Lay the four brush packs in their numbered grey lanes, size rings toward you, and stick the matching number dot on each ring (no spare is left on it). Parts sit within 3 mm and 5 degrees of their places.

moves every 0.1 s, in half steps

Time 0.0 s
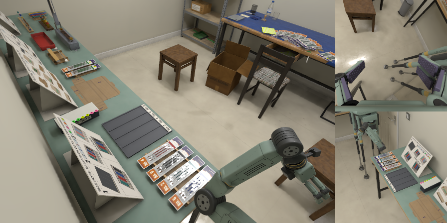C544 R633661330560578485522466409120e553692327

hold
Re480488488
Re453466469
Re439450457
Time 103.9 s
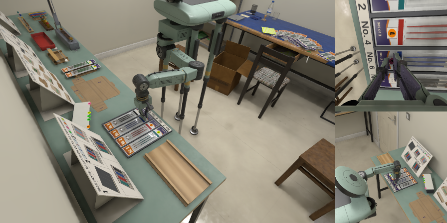C544 R479706451506600505422508438010e550655499

hold
R500508500
hold
R500508500500500500504
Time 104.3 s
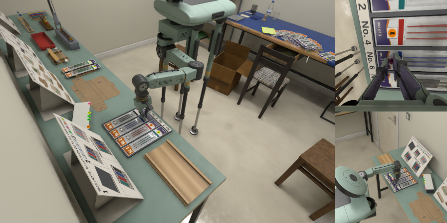C544 R479707451506600505422508438010e549655499

R502506502
R504506504
hold
hold
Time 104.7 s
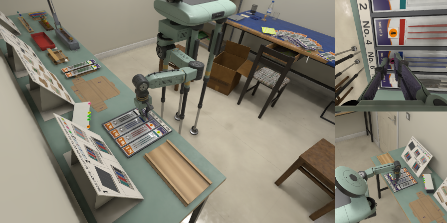C544 R479707452506600505422508438014e550655499

R500502500
R500498500
R500496500e502490502
R500494500
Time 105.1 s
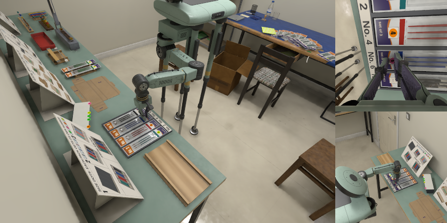C544 R479706452506600505422508438014e550654499

R500494500
hold
hold
hold
hold
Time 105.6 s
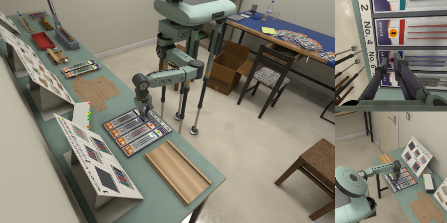C544 R479705452506600505422508438015e550653499

R500500500496500506500
R498500498492500512500
R498498498486500518500
R496498498482500522500
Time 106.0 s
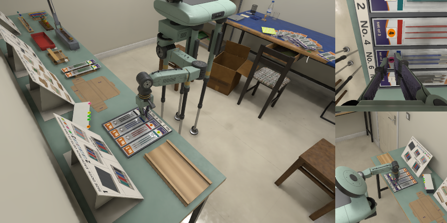C544 R479705451496600497422495437014e555656502

R498496498480500524500
R496496498479500526500e549528535
R496496498479500528500
R498496498482500524500
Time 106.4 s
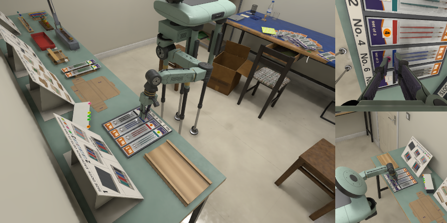C544 R478704451477596482425471440014e565662509

R498496498484500520500
R498500498490500514500
R498504498494500510500
R498508498
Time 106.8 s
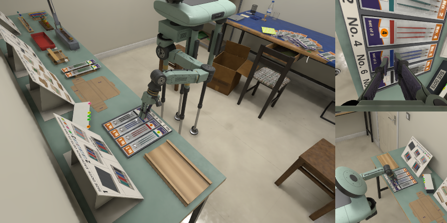C544 R478704451469592475429460442014e571668514

R498512498498500502500
R496512498
R498508500
hold
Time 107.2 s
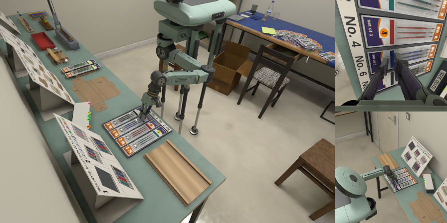C544 R477706450468591474429459443014e571670514

hold
R498482500500502502500e502488502
R494458500498506506540e500484500
R472438495494512512540e492486494
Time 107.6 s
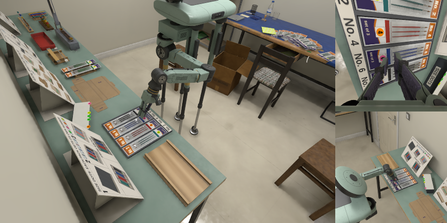C544 R476700450464590474428456446017e571668514

R444434491492516516540
R416450484490518520537
R400470482490520522500e455518461
R392478480490520522500e449520459
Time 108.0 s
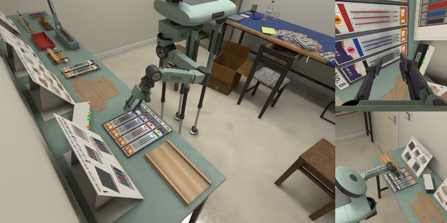C544 R457690447448582475429442459049e564669507

R394478480488520522500e447522463
R392478480488520524500e443526463
R390478480488520524500e437526463
R394480482488520522500e437526467
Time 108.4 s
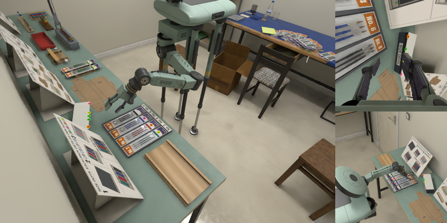C544 R434685443432570478434429476056e551673499

R396482482490520522500e435526471
R412494484492514516500
R434508487494506510500
R460512489
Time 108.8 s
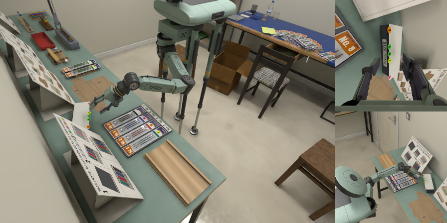C544 R417684440424562481440421485057e538677494

R476510494
R490506498
hold
R500500500
hold
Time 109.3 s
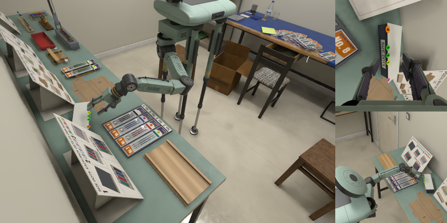C544 R415685439424562481440421485057e536678493

hold
R488508498
R478518494
R474522493
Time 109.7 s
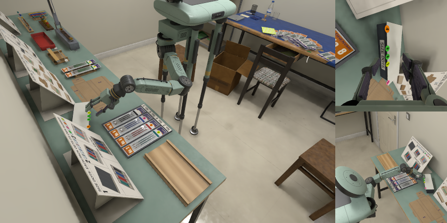C544 R411688439424562481440421485056e534679492

R476520494
R478512496e482496494
R480504496
R484500496500500500500
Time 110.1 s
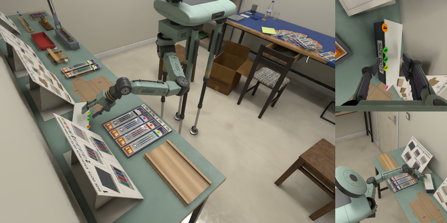C544 R407690438424562481440421485057e530679491

R486498496
R490494498
R494490498
R496488500
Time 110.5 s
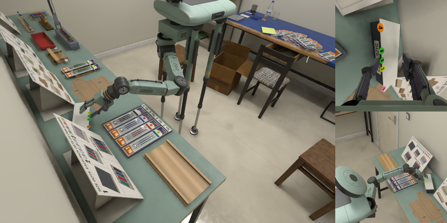C544 R405689437424562481440421485057e527678491

R496486500
R496486498
R494486498
R494484500
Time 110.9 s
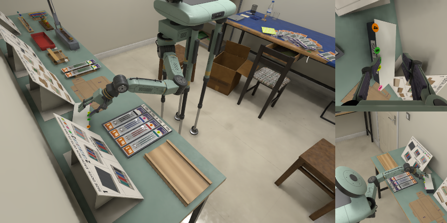C544 R404685437424562481440421485056e526676490

R496480500
R498484498
R498490498
hold
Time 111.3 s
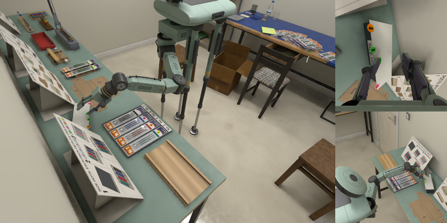C544 R403682437424562481440421485057e525675490

hold
hold
hold
R500500500
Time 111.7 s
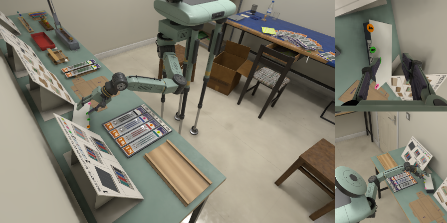C544 R403682437424562481440421485056e525675490

hold
hold
hold
hold
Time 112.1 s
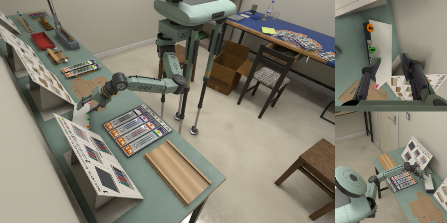C544 R403682437424562481440421485056e525675490

hold
hold
hold
hold
hold
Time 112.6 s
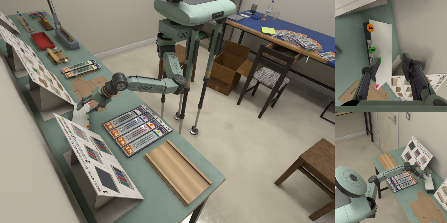C544 R403682437424562481440421485056e525675490

hold
hold
hold
hold
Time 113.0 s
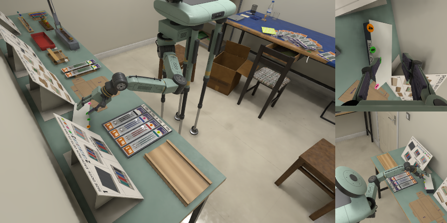C544 R403682437424562481440421485056e525675490

hold
hold
R514484504e512488502
R530470511500498500486e526480505
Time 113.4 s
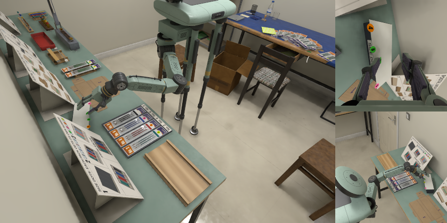C544 R404681437424562481440421485056e526674490

R554472519502494496500e546482511
R573486530504488492500e564482517
R585504536506484490500e575488526
R591516542506480488500e579492532
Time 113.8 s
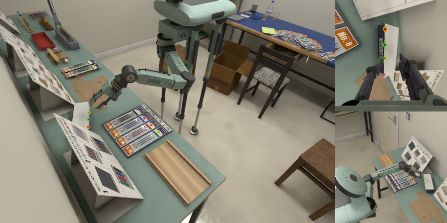C544 R419678443428566476438425478043e539670493

R593522542508480486500e575490536
R593524542508480486500e573490538
R595522542508480486500
R595522544508480486500
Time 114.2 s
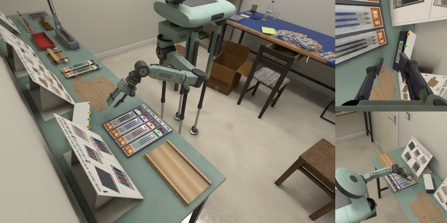C544 R440683452439573469436432464042e556669502

R595518544508480486500e565482547
R591524542508480486500e563482549
R581532536506482488500
R567542529506484490500
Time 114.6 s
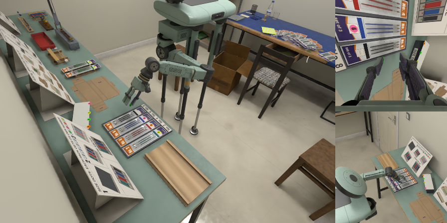C544 R459688460451579464437439452042e570667513

R544546521506490492500
R524546510
R508536504502498498500
R502524500
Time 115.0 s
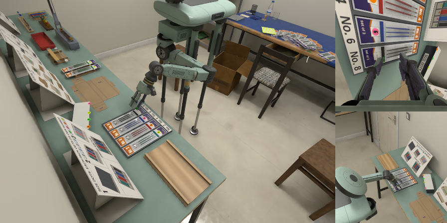C544 R466697463456582463437442447043e574672517

R500512500
hold
hold
hold
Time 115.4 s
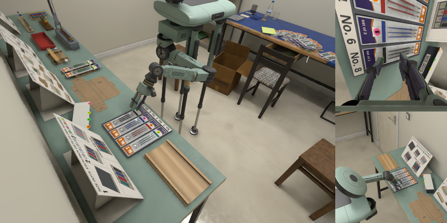C544 R466699463456582463437443447043e574673517

hold
R506506502500502500486e506498508
R510514504500502500473
R512518506
